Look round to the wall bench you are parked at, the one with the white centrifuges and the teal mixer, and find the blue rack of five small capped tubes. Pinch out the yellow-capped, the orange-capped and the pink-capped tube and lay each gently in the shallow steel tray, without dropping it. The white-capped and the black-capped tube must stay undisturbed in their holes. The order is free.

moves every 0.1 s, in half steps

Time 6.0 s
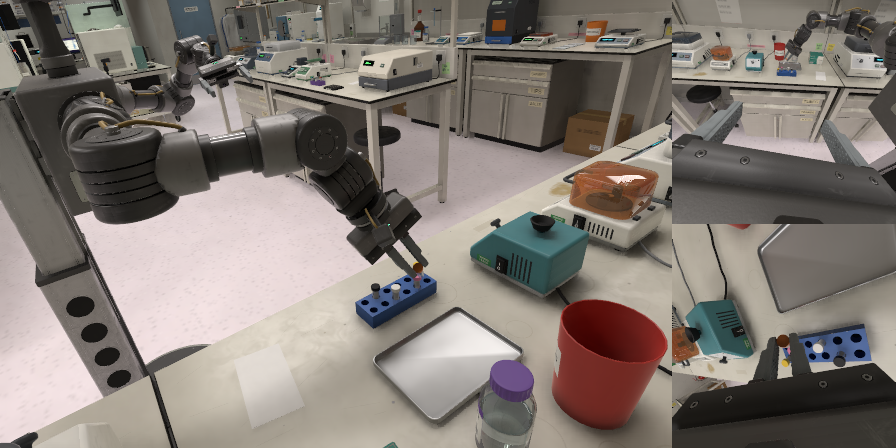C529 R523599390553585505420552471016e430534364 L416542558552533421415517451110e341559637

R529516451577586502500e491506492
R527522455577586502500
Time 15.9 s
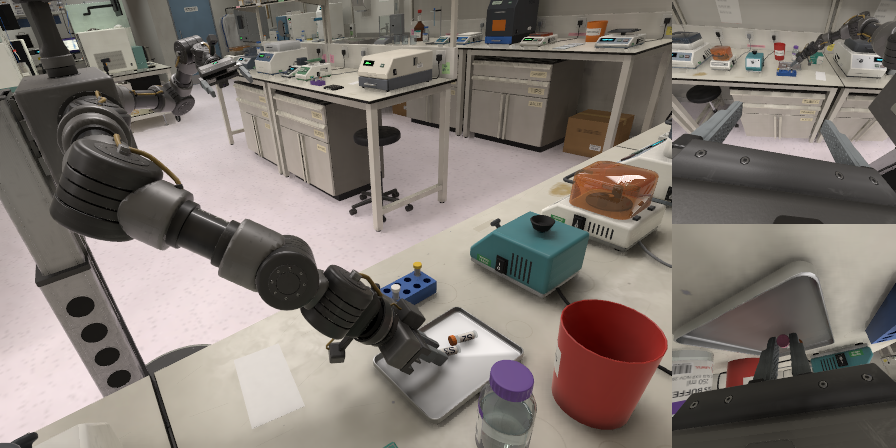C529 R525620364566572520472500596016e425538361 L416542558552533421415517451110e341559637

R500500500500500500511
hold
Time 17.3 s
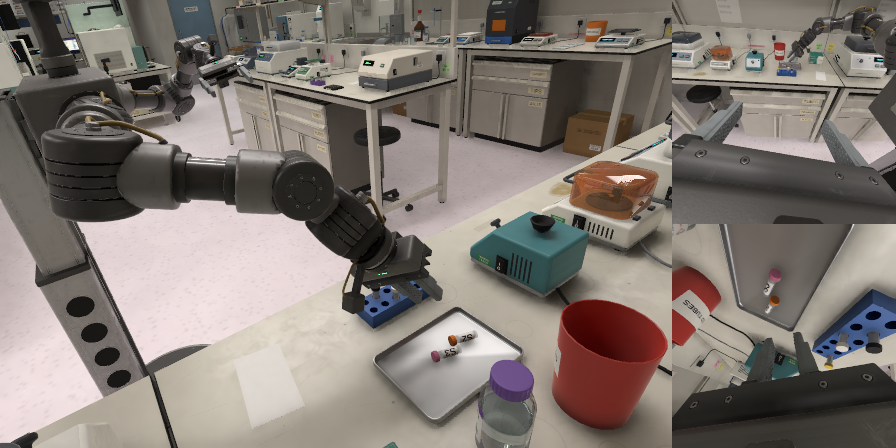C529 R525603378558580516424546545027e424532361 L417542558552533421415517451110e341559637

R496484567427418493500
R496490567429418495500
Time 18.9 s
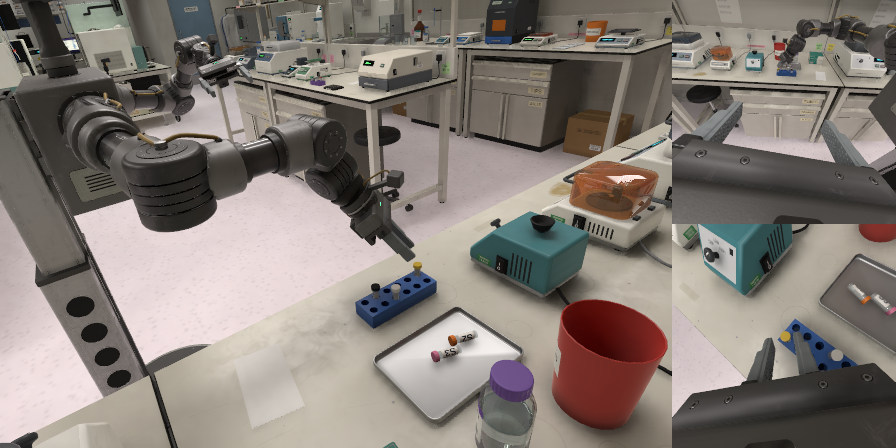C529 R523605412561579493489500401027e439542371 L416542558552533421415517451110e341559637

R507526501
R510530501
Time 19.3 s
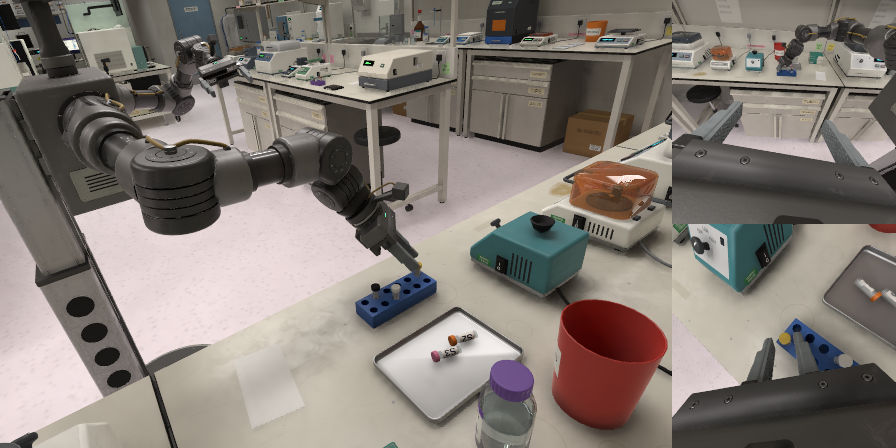C529 R525610412561579493489500401027e440544372 L416542558552533421415517451110e341559637

R506520500
R503514500
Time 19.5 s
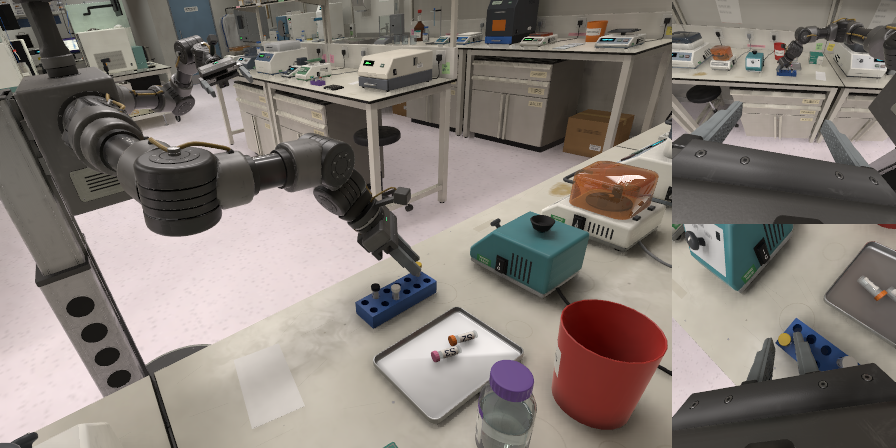C529 R525612412561579493489500401027e440544372 L417542558552533421415517451110e341559637

R503506500
hold
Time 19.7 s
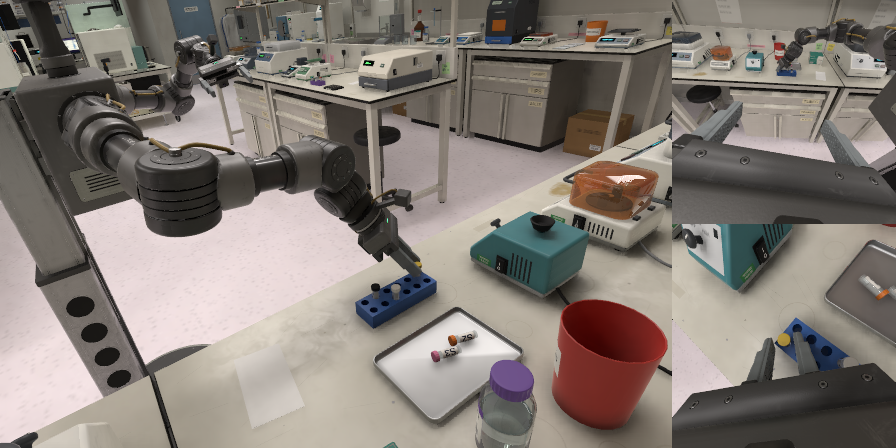C529 R526613412561579493489500401027e441545373 L416542558552533421415517451110e341559637

hold
R499500502500500500485
hold
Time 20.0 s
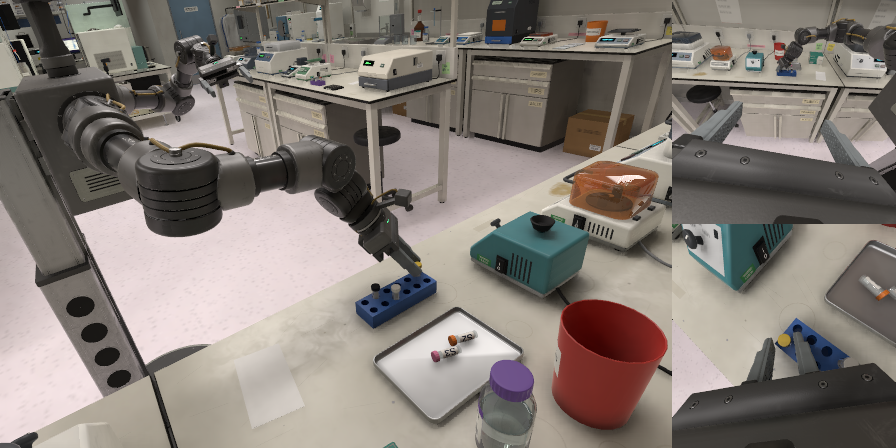C529 R526613412561579493489500401027e441545373 L416542558552533421415517451110e341559637

hold
hold
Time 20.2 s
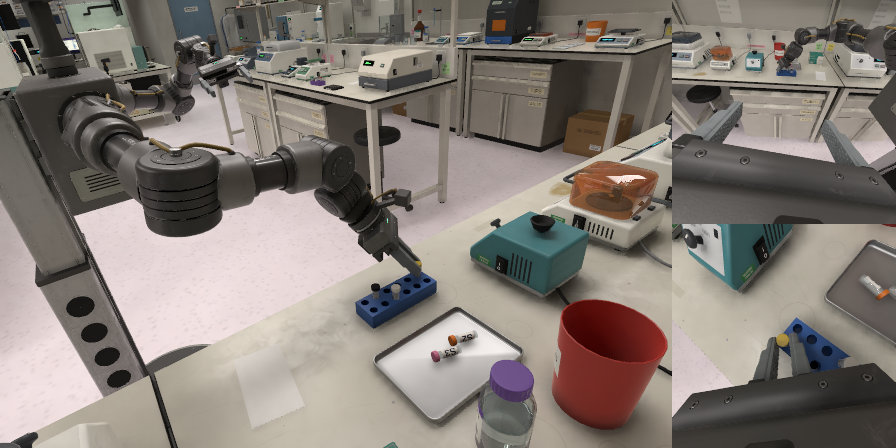C529 R526613412561579493489500401016e441545373 L416542558552533421415517451110e341559637

R500496500
R500488500500500500495
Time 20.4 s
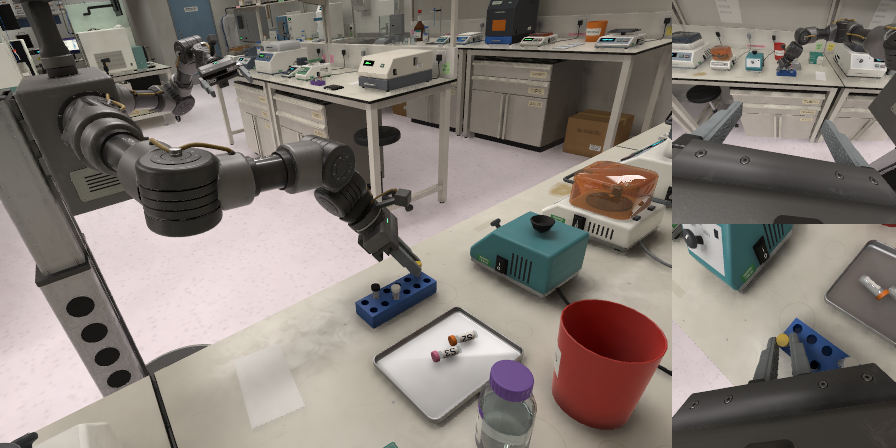C529 R526613412561579493489500401016e441545373 L416542558552533421415517451110e341559637

R500476500
R500458500
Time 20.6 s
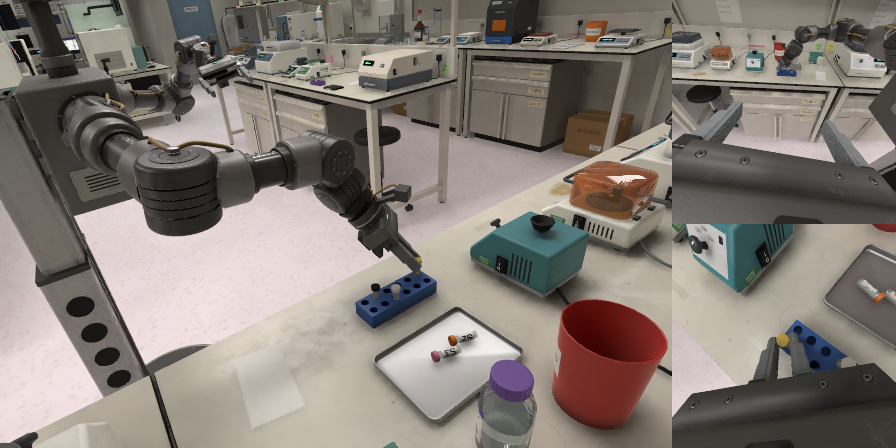C529 R526610412561579493489500401016e441544373 L417542558552533421415517451110e341559637

R500442500
R498442499
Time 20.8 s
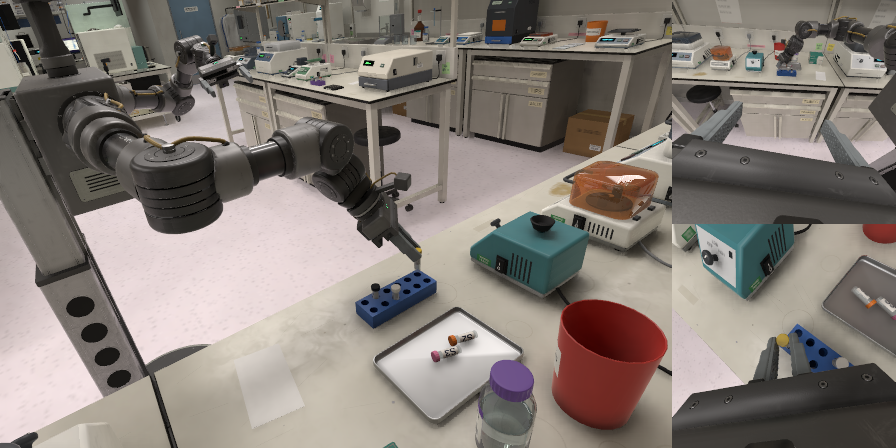C529 R526605412561579494489500401016e440543372 L417542558552533421415517451110e341559637

R498454499
R500474500
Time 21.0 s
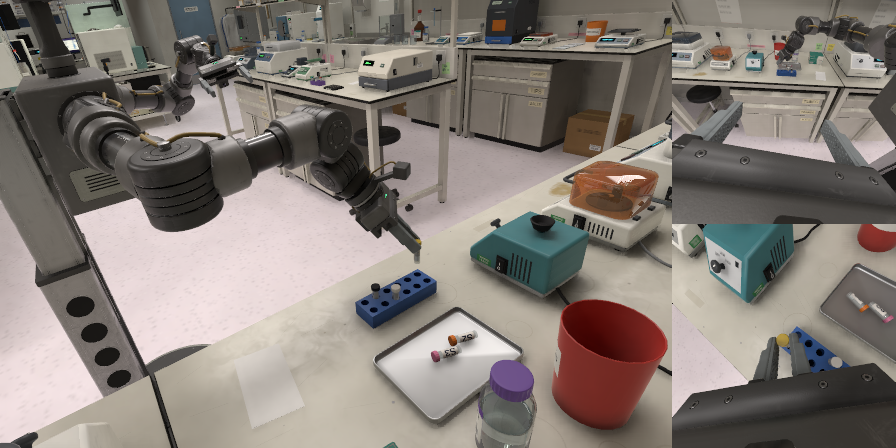C529 R525599412561579493489500401016e440542372 L416542558552533421415517451110e341559637

hold
hold
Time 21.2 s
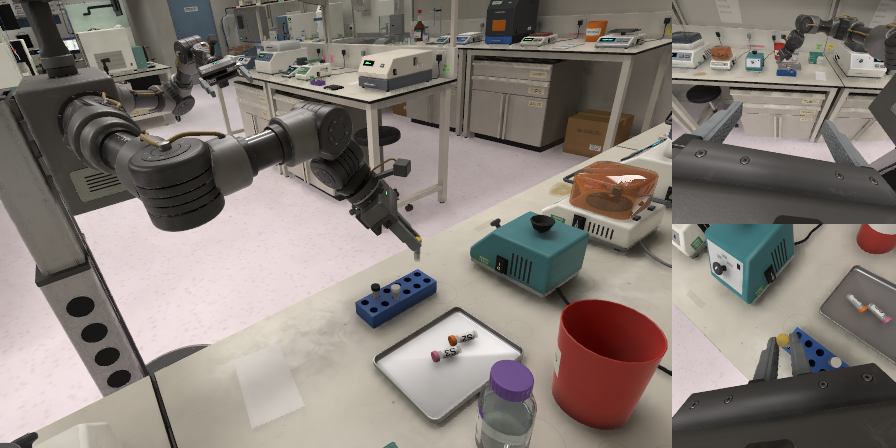C529 R526599412561579493489500401016e441542373 L416542558552533421415517451110e341559637

hold
hold
R498498493507508501500
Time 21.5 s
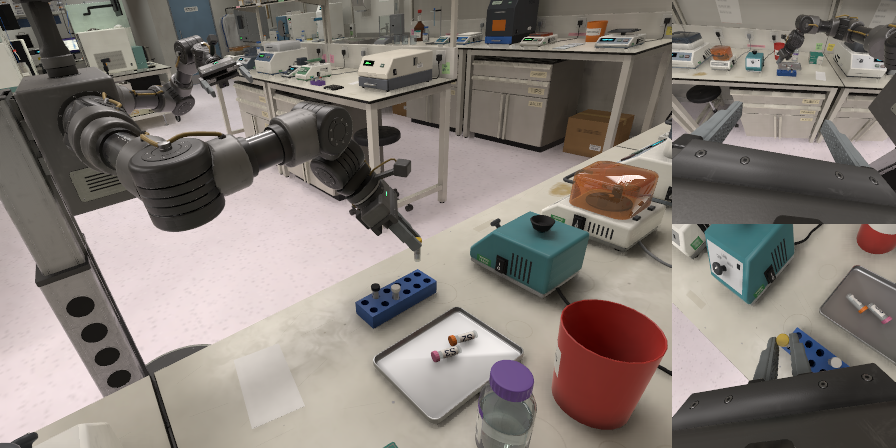C529 R526599412561579493489500401016e441542373 L416542558552533421415517451110e341559637

R497498482517518501500
R494496461537542503500
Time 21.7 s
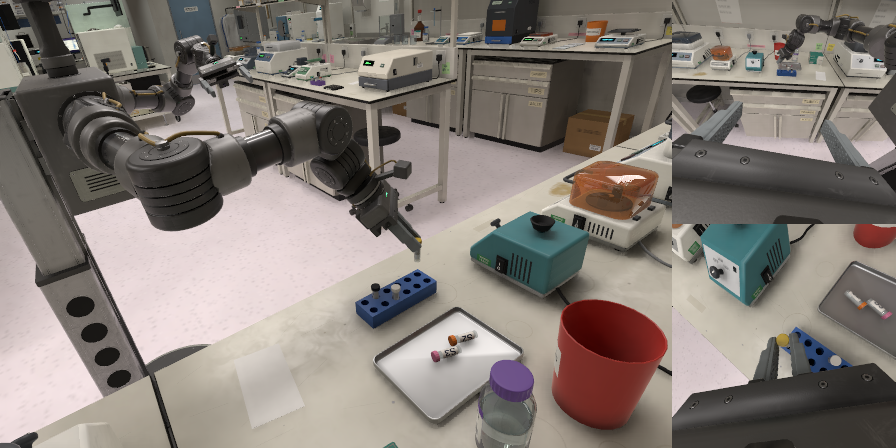C529 R525599410560579494483505402016e440542372 L417542558552533421415517451110e341559637

R489496441557564504500
R487494429571580505500
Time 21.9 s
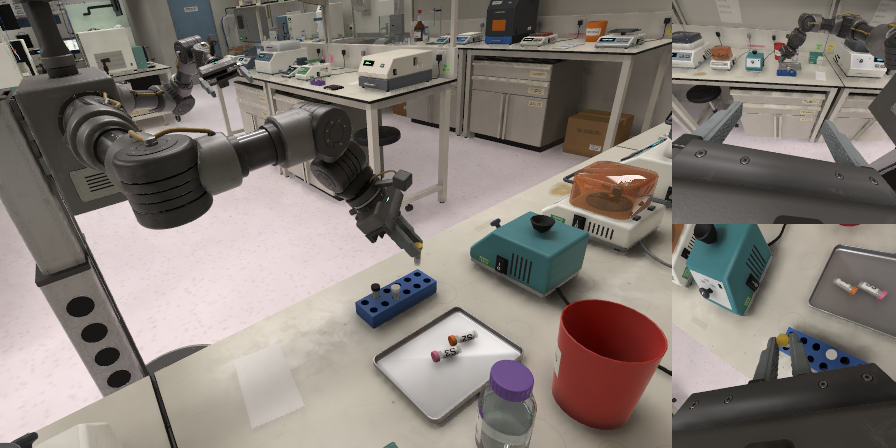C529 R525599405558581496463523410016e437539369 L417542558552533421415517451110e341559637

R485496422577586508500
R488498419580588507500
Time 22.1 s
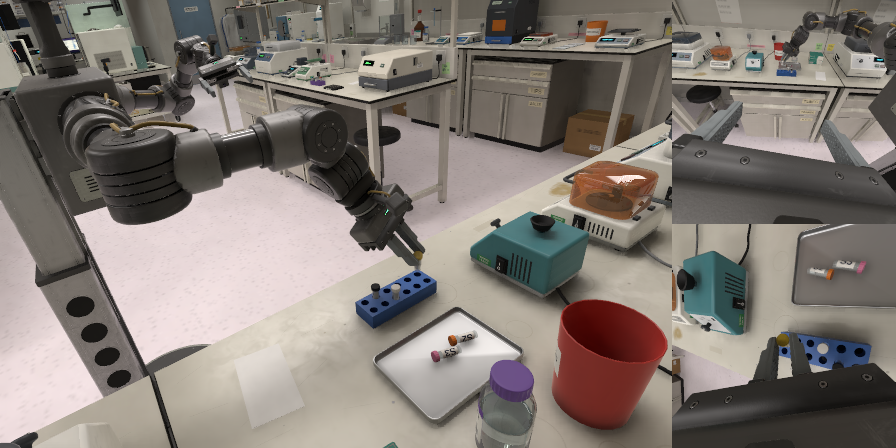C529 R523598397556583501438542434016e432535366 L416542558552533421415517451110e341559637

R488504419579590506500
R488508422576588506500
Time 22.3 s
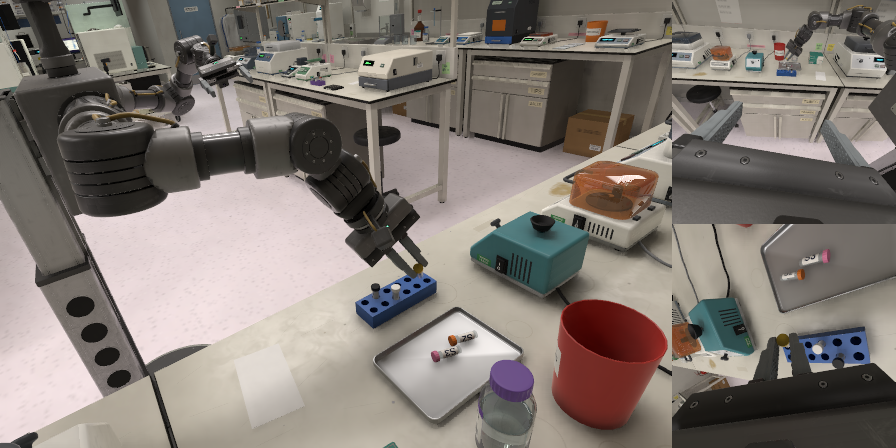C529 R522599389555583507422554470016e427531363 L416542558552533421415517451110e341559637

R488510422577588508500
R491514421579588506500e460494479
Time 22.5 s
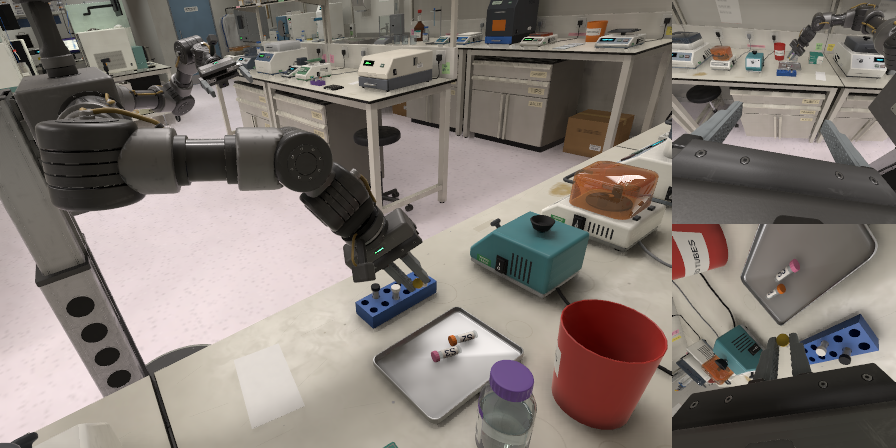C529 R521600381556582512417555511016e423528360 L416542558552533421415517451110e341559638

R491520421579588506500e466506482
R489530423579590506500e466516482
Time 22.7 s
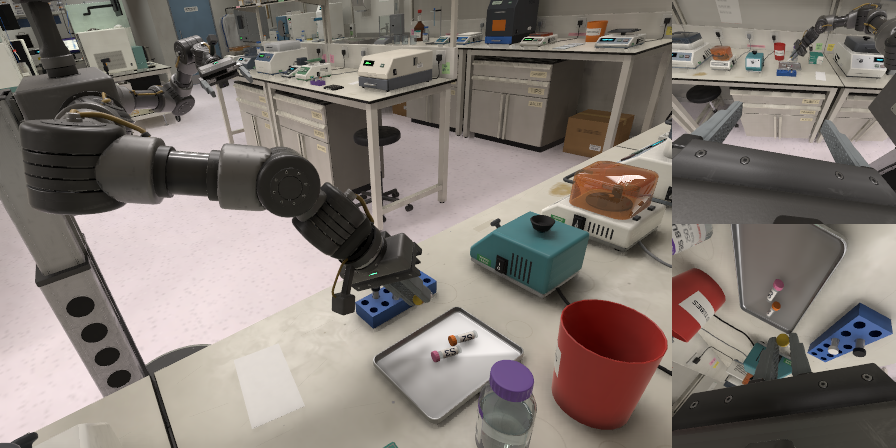C529 R520602373558579517425545549016e419529358 L416542558552533421415517451110e341559637

R490538426576586506500e475516487
R490554431569578506500e486526491
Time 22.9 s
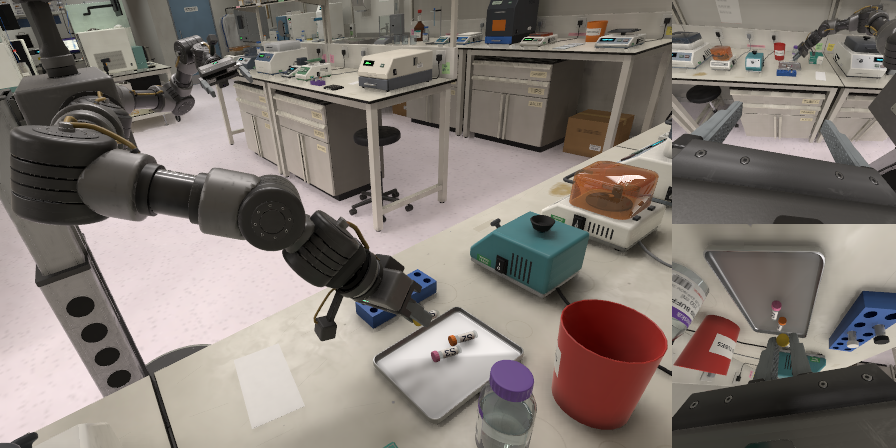C529 R519605365562576519444525579016e417531357 L416542558552533421415517451110e341559637

R490564437559566505500
R492564457536540501500
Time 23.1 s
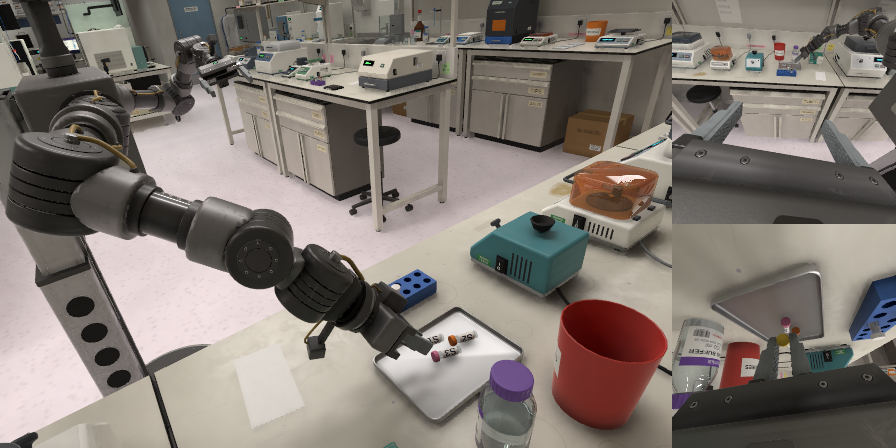C529 R518610360564574520460510591016e416534356 L416542558552533421415517451110e340559637

R494556474
R498536487
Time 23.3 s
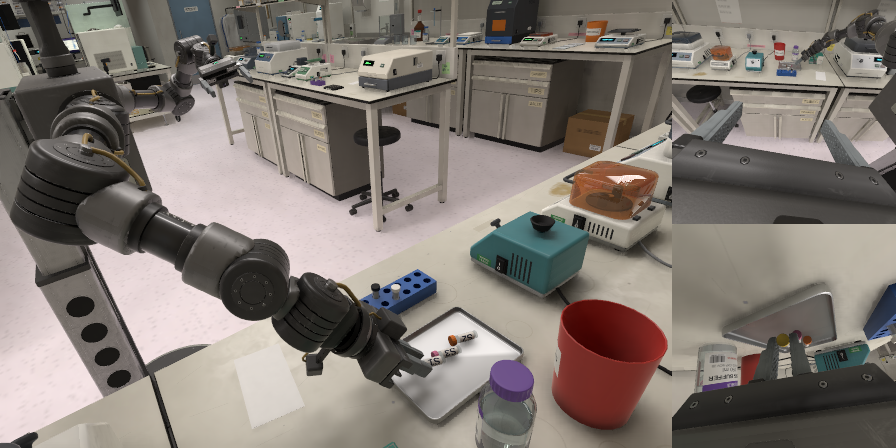C529 R518618355567572520471500596016e417536357 L416542558552533421415517451110e340559637

R498518496
hold
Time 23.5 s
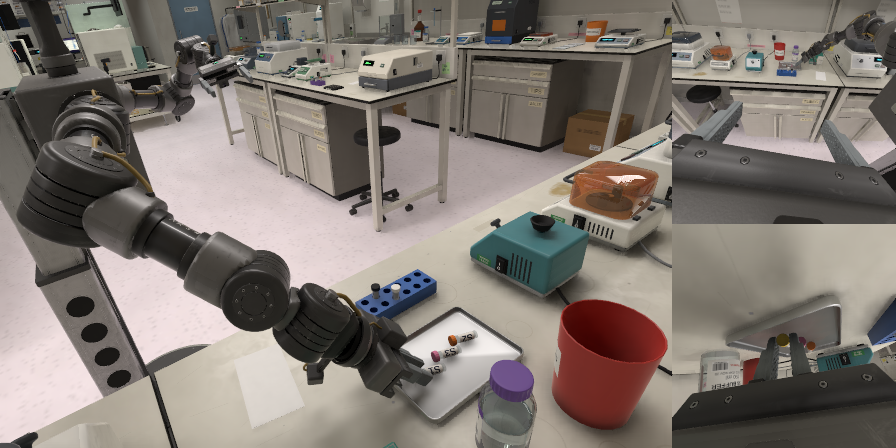C529 R518620355567572520471500596016e418537357 L417542558552533421415517451110e340559637

hold
hold
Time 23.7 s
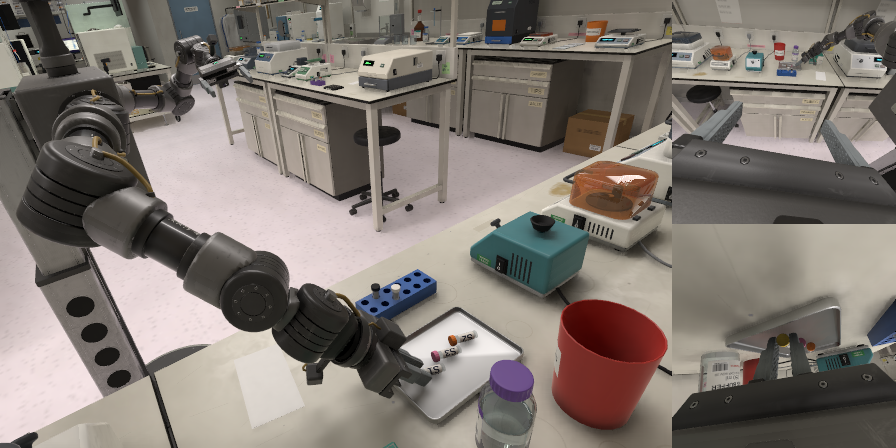C529 R517620355567572520471500596016e418537357 L416542558552533421415517451110e340559637

hold
R500500500502502501515
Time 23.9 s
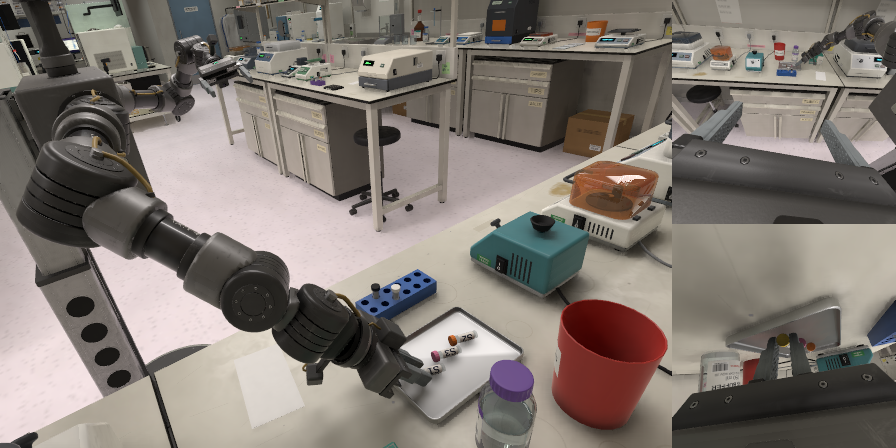C529 R518620355567572520471500596016e418537357 L416542558552533421415517451110e340559637

R500500500502502501511
R500500500500500500500
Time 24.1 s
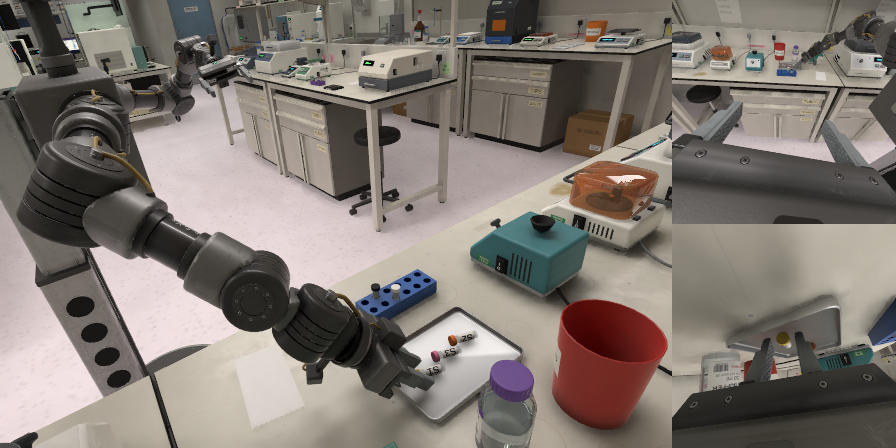C529 R518620355567572520472500596027e418537357 L416542558552533421415517451110e340559637

hold
hold
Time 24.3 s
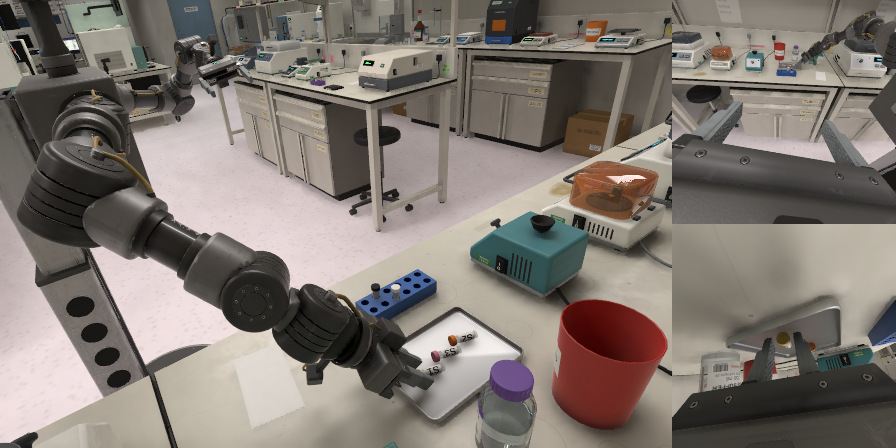C529 R518620355567572520472500596027e418537357 L416542558552533421415517451110e340559637

R500492500
R498478499500500500540
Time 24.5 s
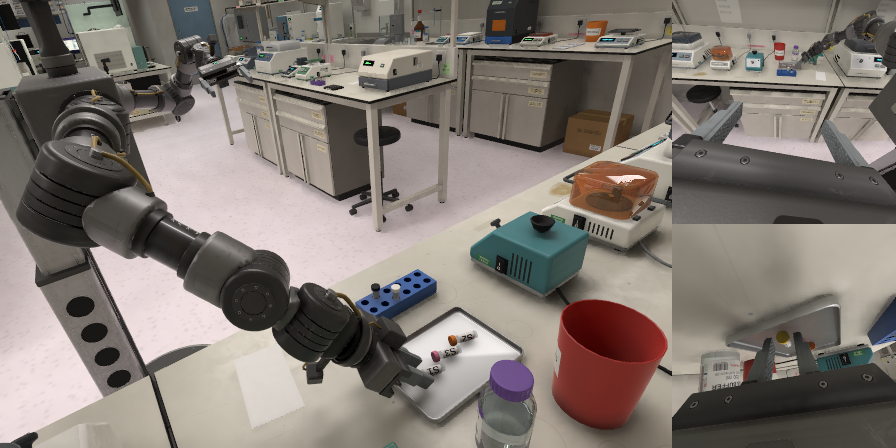C529 R518619355567572520472500596027e418537357 L417542558552533421415517451110e340559637

R485444490500500500540
R471410478500500500540
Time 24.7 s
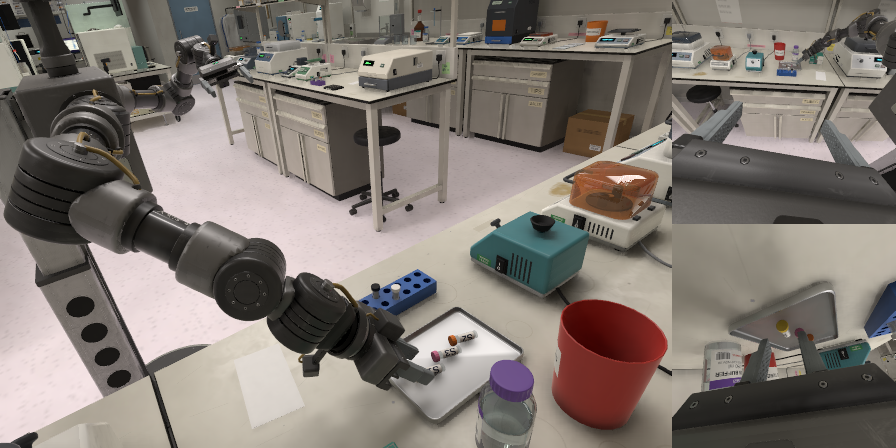C529 R516613354567572520472500596045e415535356 L417543558552533421415517451110e340559637

R452390464500500500540
R441392458500500500540
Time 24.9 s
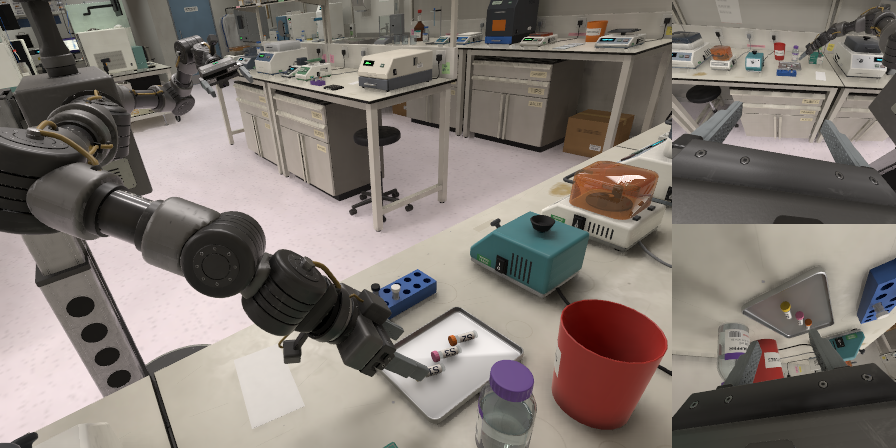C529 R511602350567572519472500596074e408530354 L417542558552533421415517451110e341559637

R453422466500500500540
R473454480500500500529
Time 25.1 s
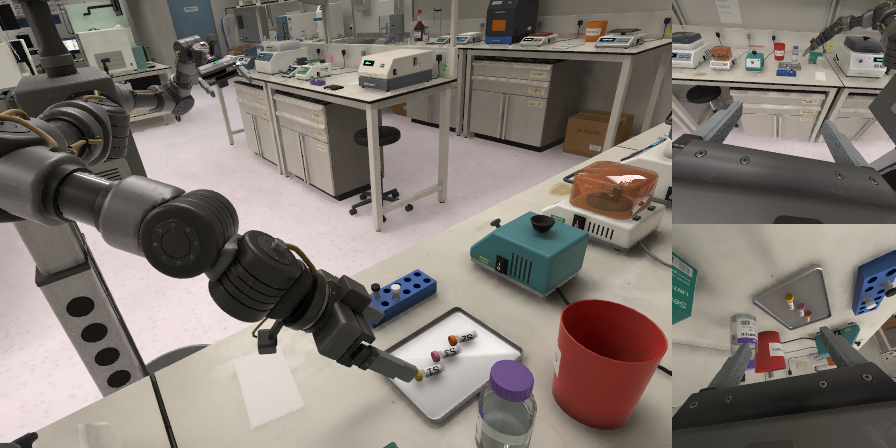C529 R506594347567572519472500596103e402525352 L416542558552533421415517451110e341559637

R491480492
hold
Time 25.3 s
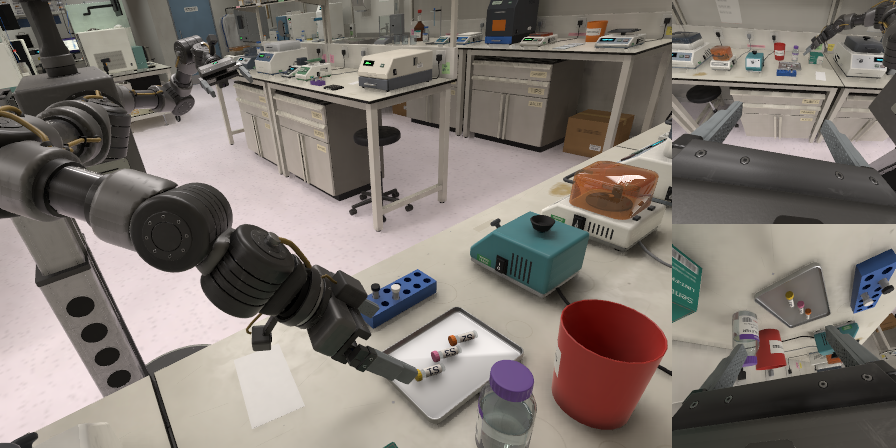C529 R506593346567572519472500596110e400524352 L416542558552533421415517451110e340559637

hold
hold
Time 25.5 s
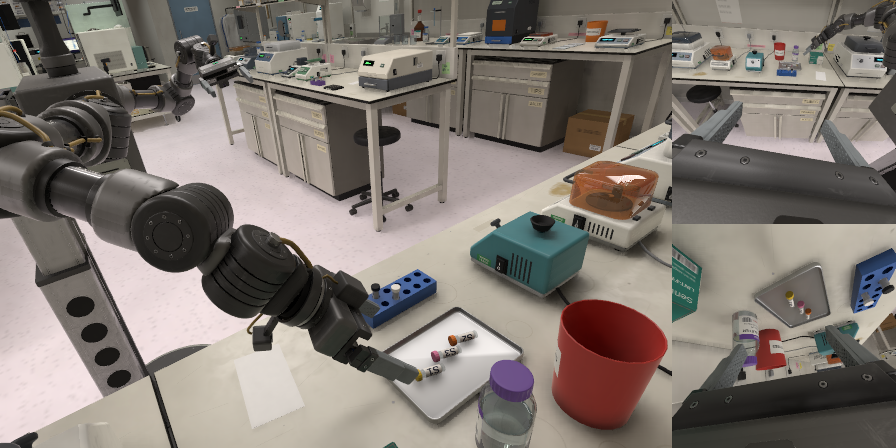C529 R506593346567572519472500596110e400524352 L417542558552533421415517451110e340559637

R500498500
hold
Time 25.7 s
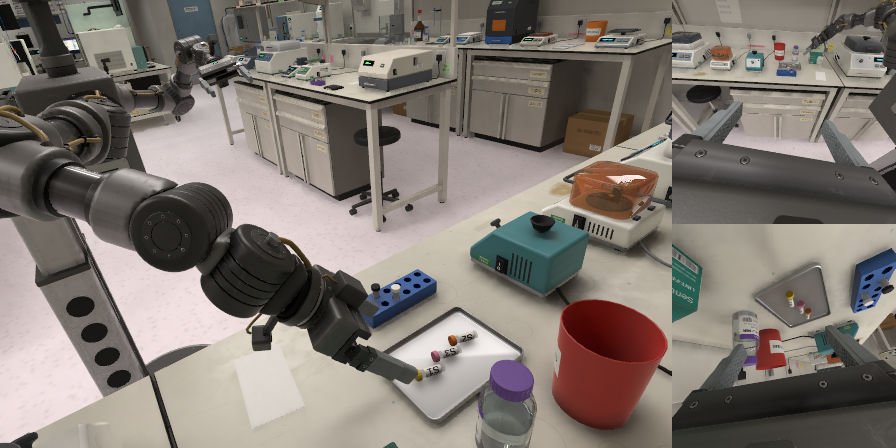C529 R506593346567572519472500596110e400524352 L416542558552533421415517451110e340559637

R500500500
hold
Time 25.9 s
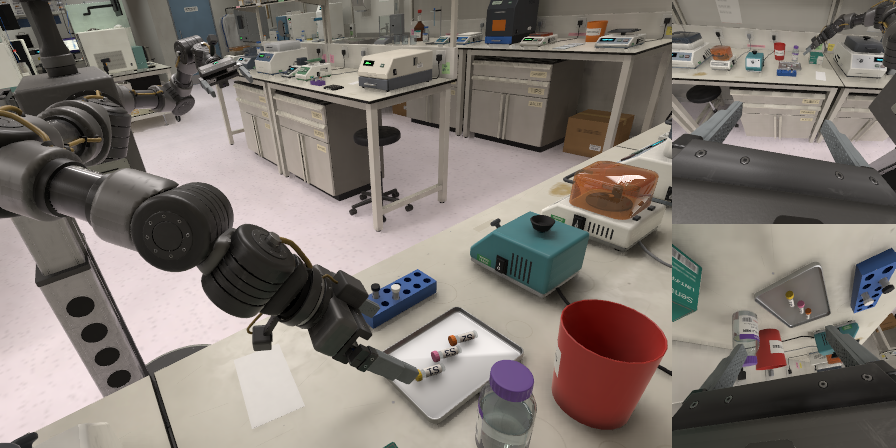C529 R506593346567572519472500596110e401524352 L417542558552533421415517451110e340559637

hold
hold
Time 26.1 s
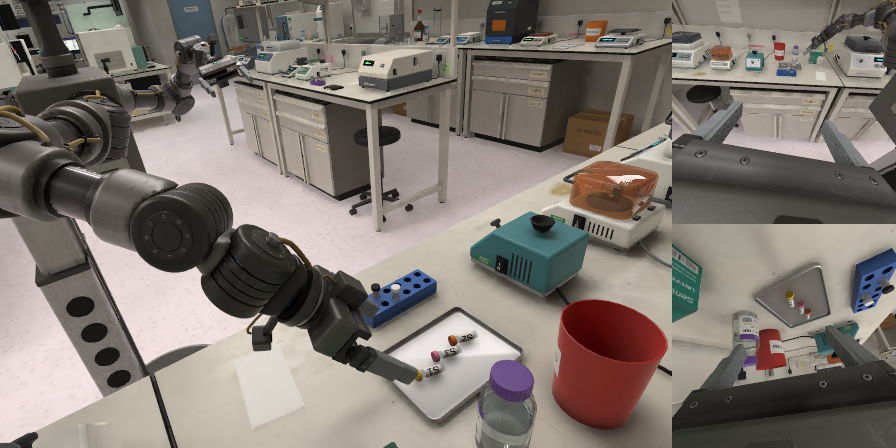C529 R506593346567572519472500596110e400524352 L416542558552533421415517451110e340559637

hold
hold
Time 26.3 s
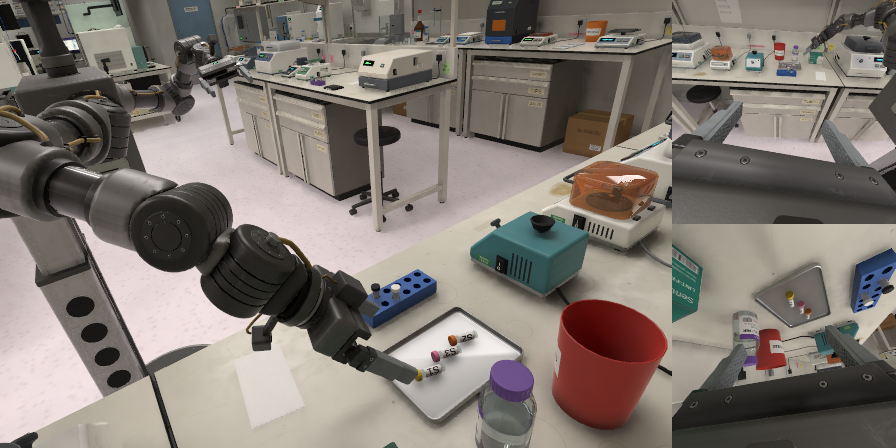C529 R506593346567572519472500596110e400524352 L416542558552533421415517451110e341559637

hold
hold
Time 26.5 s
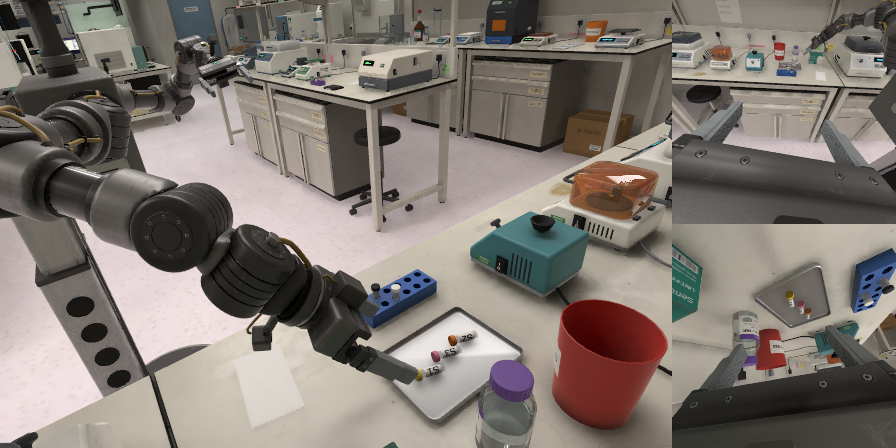C529 R506593346567572519472500596110e400524352 L417542558552533421415517451110e341559637

done
